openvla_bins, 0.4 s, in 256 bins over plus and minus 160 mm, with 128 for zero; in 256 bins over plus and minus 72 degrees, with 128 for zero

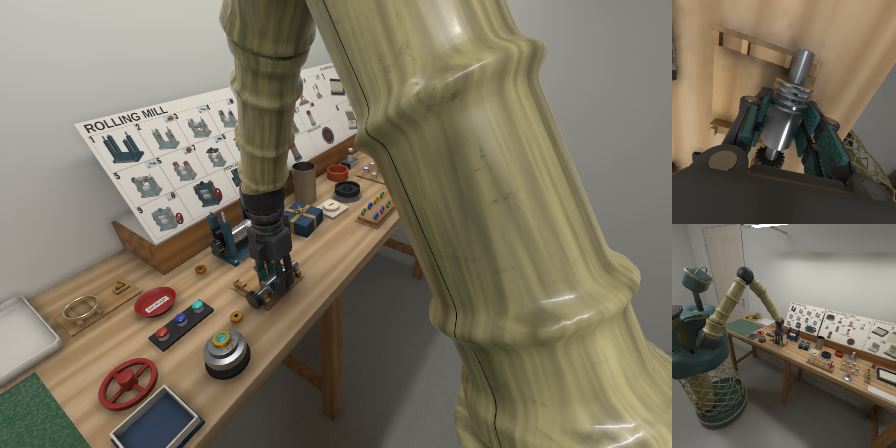R -141 128 738, 0 82 58, 83 32 -45, 41. Base. Head -26 35. Camera 568, 0 -81 -58

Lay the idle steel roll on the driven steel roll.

128 116 120 128 128 128 64 128 128 128 128 128
